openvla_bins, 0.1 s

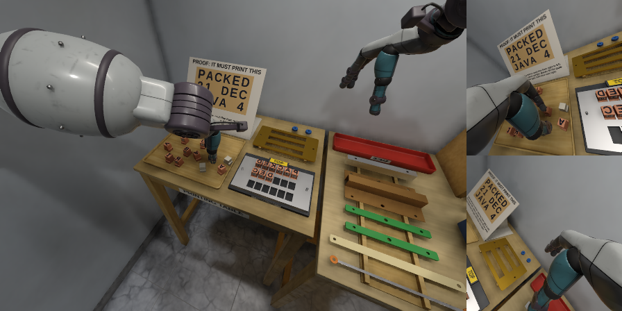R 343 -166 488, 0 70 72, -5 -72 70, 119, tips 21 -14 152, 30 130 154, 6 130 154. L -63 -8 574, 1 70 72, 5 71 -70, 14, tips 21 -34 153, 23 -83 155, 9 -54 93. Base. Head -3 46. Camera 491, 0 -70 -72

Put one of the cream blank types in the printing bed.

128 128 128 128 128 128 255 128 128 128 128 128 128 128 128 128 120 131 130 128 123 123 31 128 128 128 128 128 128 128 128 128 128 128 128 128 128
